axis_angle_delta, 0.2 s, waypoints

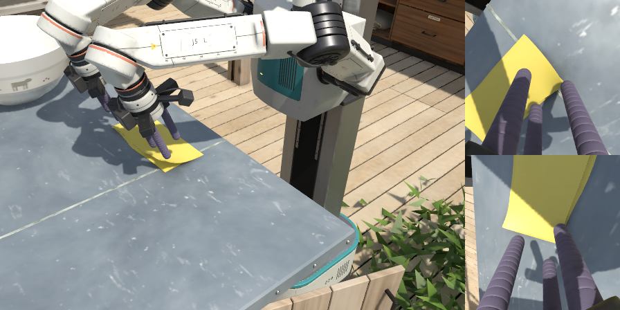R 657 -18 57, -37 0 -93, 47 87 -18, 43. L 653 179 59, -36 0 -93, 46 87 -18, 44. Camera 1073 883 613, -53 -61 -58, -77 64 3

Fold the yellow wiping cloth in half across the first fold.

right position: 0.8 -0.2 2.8; rotation: 0.01 -1.00 0.03 7.3; gripper: 4.8
left position: 0.8 -0.2 2.4; rotation: 0.02 -0.99 0.10 7.1; gripper: 4.9
